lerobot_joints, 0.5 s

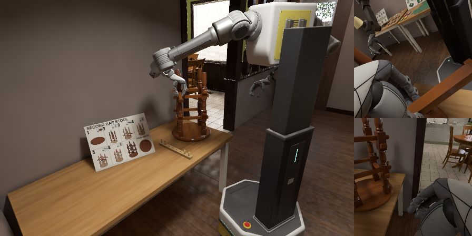R joints 7 73 -67 112 -32 -9 124, 390 -259 928, -9 50 -86, 99 17 0, 44, tips 14 21 134, 25 81 136, 6 81 135, -12 81 131. L joints 33 61 -48 76 -70 81 72, 505 340 1003, -1 -2 -100, 43 90 -2, 14, tips 15 -31 133, 25 -61 135, 6 -61 135, -11 -61 131. Torso joints 935. Base. Camera -745 968 1411, 83 -39 -39, -44 -89 -4
{"right_j1.pos": 6.8, "right_j2.pos": 73.0, "right_j3.pos": -66.7, "right_j4.pos": 112.0, "right_j5.pos": -32.1, "right_j6.pos": -9.1, "right_j7.pos": 124.1, "right_grip.pos": 42, "right_thumb_x.pos": 13.7, "right_thumb_y.pos": 20.7, "right_thumb_z.pos": 133.9, "right_index_x.pos": 25.3, "right_index_y.pos": 80.7, "right_index_z.pos": 135.6, "right_middle_x.pos": 6.1, "right_middle_y.pos": 80.5, "right_middle_z.pos": 135.2, "right_ring_x.pos": -11.5, "right_ring_y.pos": 81.2, "right_ring_z.pos": 131.2, "left_j1.pos": 33.3, "left_j2.pos": 61.4, "left_j3.pos": -48.2, "left_j4.pos": 75.6, "left_j5.pos": -70.1, "left_j6.pos": 81.2, "left_j7.pos": 71.8, "left_grip.pos": 14, "left_thumb_x.pos": 15.4, "left_thumb_y.pos": -31.0, "left_thumb_z.pos": 133.4, "left_index_x.pos": 24.5, "left_index_y.pos": -61.4, "left_index_z.pos": 135.0, "left_middle_x.pos": 6.3, "left_middle_y.pos": -61.3, "left_middle_z.pos": 135.0, "left_ring_x.pos": -11.3, "left_ring_y.pos": -61.1, "left_ring_z.pos": 130.7, "t1.pos": 934.7, "forward.pos": 0.0, "left.pos": 0.0, "turn_left.pos": 0.0}

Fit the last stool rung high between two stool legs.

{"right_j1.pos": 6.8, "right_j2.pos": 73.0, "right_j3.pos": -66.6, "right_j4.pos": 112.0, "right_j5.pos": -32.1, "right_j6.pos": -9.1, "right_j7.pos": 124.1, "right_grip.pos": 42, "right_thumb_x.pos": 13.8, "right_thumb_y.pos": 20.3, "right_thumb_z.pos": 133.9, "right_index_x.pos": 24.7, "right_index_y.pos": 80.6, "right_index_z.pos": 135.9, "right_middle_x.pos": 6.1, "right_middle_y.pos": 80.6, "right_middle_z.pos": 135.2, "right_ring_x.pos": -11.5, "right_ring_y.pos": 81.3, "right_ring_z.pos": 131.2, "left_j1.pos": 33.3, "left_j2.pos": 61.5, "left_j3.pos": -48.2, "left_j4.pos": 75.7, "left_j5.pos": -70.1, "left_j6.pos": 81.1, "left_j7.pos": 71.8, "left_grip.pos": 16, "left_thumb_x.pos": 15.4, "left_thumb_y.pos": -29.8, "left_thumb_z.pos": 133.4, "left_index_x.pos": 24.6, "left_index_y.pos": -62.4, "left_index_z.pos": 135.0, "left_middle_x.pos": 6.3, "left_middle_y.pos": -62.3, "left_middle_z.pos": 135.0, "left_ring_x.pos": -11.3, "left_ring_y.pos": -62.2, "left_ring_z.pos": 130.7, "t1.pos": 934.7, "forward.pos": -0.1, "left.pos": 0.0, "turn_left.pos": 0.0}
